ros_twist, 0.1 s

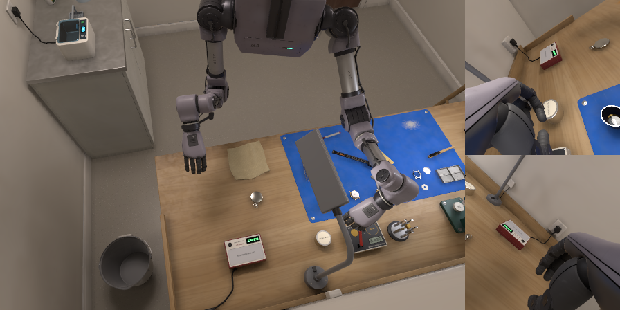R 487 -227 173, 26 0 -97, 91 34 24, 30, tips 15 24 124, 22 69 125, 5 69 125, -13 70 122, -33 71 109. L 616 333 115, 1 -2 -100, -58 81 -2, 4, tips 15 -33 108, 22 -60 109, 5 -44 74, -11 -40 66, -27 -38 59. Base. Camera 982 -82 1178, -48 -2 -88, -9 100 2

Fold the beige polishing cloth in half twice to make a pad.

right_twist: {linear: {x: 0.000, y: 0.000, z: 0.000}, angular: {x: 0.00, y: 0.00, z: 0.00}}
right_gripper: {position: 0.030}
right_thumb: {thumb_x: 0.000, thumb_y: 0.000, thumb_z: 0.000}
right_index: {index_x: 0.000, index_y: 0.000, index_z: 0.000}
right_middle: {middle_x: 0.000, middle_y: 0.000, middle_z: 0.000}
right_ring: {ring_x: 0.000, ring_y: 0.000, ring_z: 0.000}
right_little: {little_x: 0.000, little_y: 0.000, little_z: 0.000}
left_twist: {linear: {x: 0.000, y: 0.000, z: 0.000}, angular: {x: 0.00, y: 0.00, z: 0.00}}
left_gripper: {position: 0.004}
left_thumb: {thumb_x: 0.000, thumb_y: 0.000, thumb_z: 0.000}
left_index: {index_x: 0.000, index_y: 0.000, index_z: 0.000}
left_middle: {middle_x: 0.000, middle_y: 0.000, middle_z: 0.000}
left_ring: {ring_x: 0.000, ring_y: 0.000, ring_z: 0.000}
left_little: {little_x: 0.000, little_y: 0.000, little_z: 0.000}
cmd_vel: {linear: {x: -0.215, y: 0.072}, angular: {z: 0.35}}
